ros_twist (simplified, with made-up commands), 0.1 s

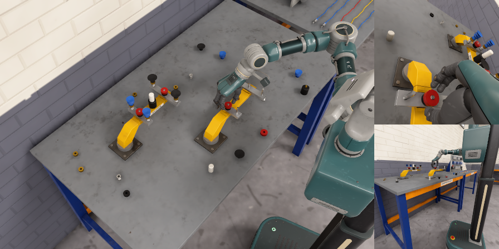R 477 -194 998, 1 0 -100, 61 79 0, 34, tips 15 22 124, 24 72 126, 6 72 125, -10 40 66, -22 39 59. Base. Camera 186 691 2155, 27 -51 -82, -89 -45 -2

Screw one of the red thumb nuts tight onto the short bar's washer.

twist: {linear: {x: -0.001, y: 0.001, z: -0.008}, angular: {x: -0.03, y: 0.04, z: 1.57}}
gripper: {position: 0.035}
thumb: {thumb_x: 0.000, thumb_y: 0.000, thumb_z: 0.000}
index: {index_x: 0.000, index_y: 0.000, index_z: 0.000}
middle: {middle_x: 0.000, middle_y: 0.000, middle_z: 0.000}
ring: {ring_x: 0.000, ring_y: 0.000, ring_z: 0.000}
little: {little_x: 0.000, little_y: 0.000, little_z: 0.000}
cmd_vel: {linear: {x: 0.000, y: 0.000}, angular: {z: 0.00}}
